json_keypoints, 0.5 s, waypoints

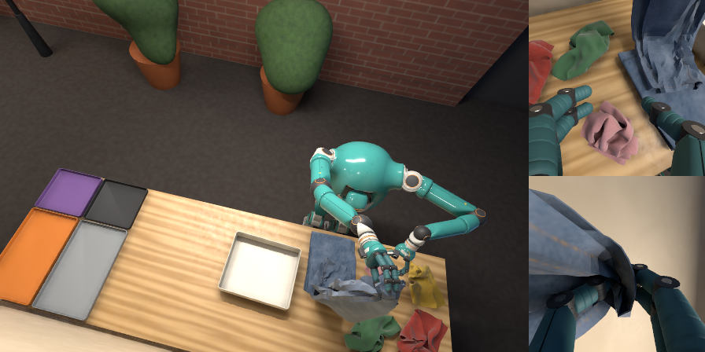R 707 -62 1661, 88 25 41, -42 0 91, 1, tips 0 -9 143, 12 9 148, -12 10 149. L 458 204 1049, 58 -27 -77, -42 -91 1, 59, tips 0 39 145, 12 -38 147, -12 -37 146. Base. Camera 905 -411 2483, -48 -7 -87, -23 97 5
{"right": {"points": [601.7, -91.9, 1612.1, 711.5, -61.9, 1651.5, 702.6, -61.8, 1670.7], "thumb": [0.0, -9.1, 143.1], "index": [11.5, 8.9, 148.1], "middle": [-11.5, 9.6, 148.8]}, "left": {"points": [388.5, 236.4, 1140.8, 441.9, 167.9, 1049.1, 474.8, 239.9, 1048.6], "thumb": [0.0, 38.6, 145.0], "index": [11.5, -38.0, 146.7], "middle": [-11.5, -37.4, 146.2]}, "base": [0.0, 0.0, 0.000]}

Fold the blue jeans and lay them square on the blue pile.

{"right": {"points": [596.8, -91.6, 1617.3, 705.9, -61.6, 1658.4, 697.3, -61.5, 1676.4], "thumb": [0.0, 13.5, 131.5], "index": [11.5, -14.6, 135.3], "middle": [-11.5, -14.7, 135.6]}, "left": {"points": [386.5, 236.6, 1143.7, 440.2, 167.8, 1052.2, 473.4, 240.3, 1051.9], "thumb": [0.0, 38.9, 145.1], "index": [11.5, -37.4, 146.0], "middle": [-11.5, -37.8, 146.3]}, "base": [0.4, 0.0, 0.000]}
